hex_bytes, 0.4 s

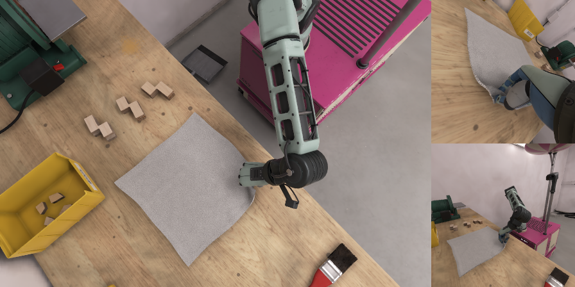R 57 818 112, -1 100 1, -100 -1 2, 0, tips 13 31 103, 14 48 103, 6 38 53, -8 36 47, -18 35 43. Camera 1731, -5 96 27, 100 5 0

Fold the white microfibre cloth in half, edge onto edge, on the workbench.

7BB83E6BF81D834802FFF800800800800800800800800800800800800800800800
